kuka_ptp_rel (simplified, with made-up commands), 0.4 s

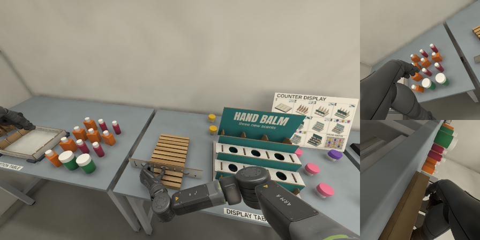R joints 53 8 -106 90 -31 -67 24, 465 96 891, 93 -23 -30, 24 97 0, 51, tips 15 2 124, 15 91 126, 6 44 74, -10 40 66, -21 39 59. L joints 68 96 -40 119 90 -79 25, 358 430 1215, 0 0 -100, -100 0 0, 96, tips 15 12 123, 21 -106 124, 4 -106 125, -13 -107 122, -28 -104 102. Torso joints 386. Base. Head -3 39. Camera 77 -2 1490, 78 -5 -62, -6 -100 0

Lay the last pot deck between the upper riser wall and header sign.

R: PTP_REL {A1 0.00, A2 0.04, A3 0.02, A4 -0.05, A5 -0.03, A6 0.08, A7 0.04}
R: GRIP(44.0)
R: SET_thumb({thumb_x -0.8, thumb_y 4.9, thumb_z 0.0})
R: SET_index({index_x 0.0, index_y -3.2, index_z 0.0})
